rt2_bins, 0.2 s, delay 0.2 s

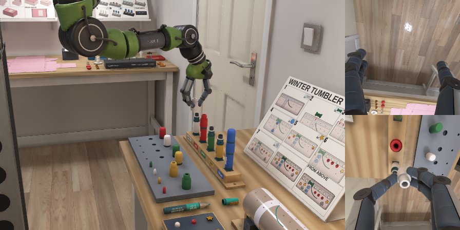R 533 -91 147, -7 0 -100, -99 -11 7, 16, tips 0 -16 144, 12 16 146, -12 17 146. L 253 741 238, 0 0 -100, -100 0 0, 126, tips 0 75 145, 12 -74 147, -12 -74 147. Base. Camera 22 -1178 519, 34 88 -33, 93 -36 2

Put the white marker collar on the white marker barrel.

0 131 132 123 128 128 128 253 128 128 128 128 128 128 128 128 128 128 128 128 128 128 128 0 128 128 128 128 128 128 128 128 128 128 128 128
